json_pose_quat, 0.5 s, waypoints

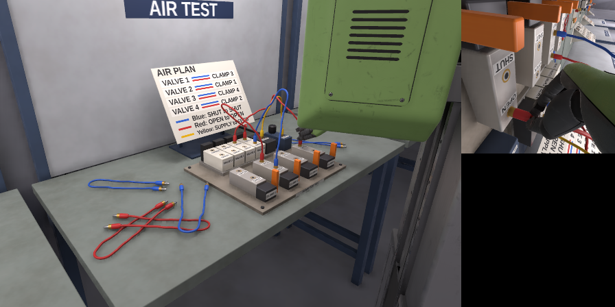R 224 -660 950, 79 -33 -52, 34 94 -9, 0, tips 18 40 124, 21 55 125, 6 33 91, -11 45 114. Base. Camera 57 496 1361, 34 -86 -39, -93 -37 0
{"arm": {"position": [0.224, -0.660, 0.950], "rotation": [0.473, 0.128, 0.863, -0.122], "gripper": 0.000, "thumb": [0.018, 0.040, 0.124], "index": [0.021, 0.055, 0.125], "middle": [0.006, 0.033, 0.091], "ring": [-0.011, 0.045, 0.114]}, "base": [0.000, 0.000, 0.000]}

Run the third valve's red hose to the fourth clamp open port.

{"arm": {"position": [0.222, -0.659, 0.945], "rotation": [0.471, 0.133, 0.864, -0.119], "thumb": [0.029, 0.041, 0.121], "index": [0.021, 0.061, 0.126], "ring": [-0.011, 0.044, 0.113]}, "base": [0.000, 0.000, -0.001]}
